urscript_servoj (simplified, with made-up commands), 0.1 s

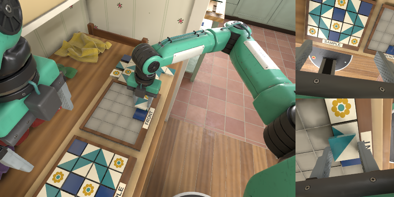R joints 87 75 -86 120 90 -92 140, 471 -382 906, -1 1 -100, -100 8 1, 45. L joints 103 1 -68 71 95 -115 74, 576 -83 1154, 0 0 -100, 0 -100 0, 110. Torso joints 552. Base. Camera 399 15 1435, 8 -62 -78, -96 -25 9
right: servoj([1.5242, 1.3029, -1.5044, 2.0968, 1.5781, -1.5978, 2.4469])
right: rq_move(150)
left: servoj([1.7920, 0.0100, -1.1848, 1.2329, 1.6622, -2.0051, 1.2864])
left: rq_move(0)
set_torso([0.552])
set_base([0.000, 0.000, 0.0000])

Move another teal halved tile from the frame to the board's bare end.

right: servoj([1.5257, 1.3861, -1.5195, 2.0429, 1.5710, -1.5850, 2.3097])
right: rq_move(162)
left: servoj([1.7854, 0.0132, -1.1876, 1.2404, 1.6595, -2.0007, 1.2883])
set_torso([0.556])
